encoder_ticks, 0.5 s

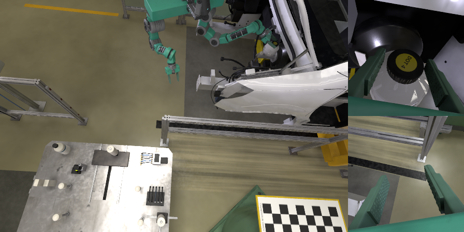R joints -1 -51 75 104 137 122 -41, 413 -230 299, 50 0 -87, 0 -100 0, 62. L joints 41 -1 57 85 20 -88 -151, 470 670 495, 64 67 -38, 73 -69 0, 70. Torso joints 375. Base. Camera 1146 -644 1562, -32 21 -92, 38 92 8
2035,1468,2904,3235,3609,3441,1577,62,2510,2037,2694,3021,2273,1052,334,70,375,0,0,2048

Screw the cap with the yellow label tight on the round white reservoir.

2035,1469,2904,3235,3609,3441,1577,62,2331,2229,2632,2805,1799,840,839,70,375,0,0,2048
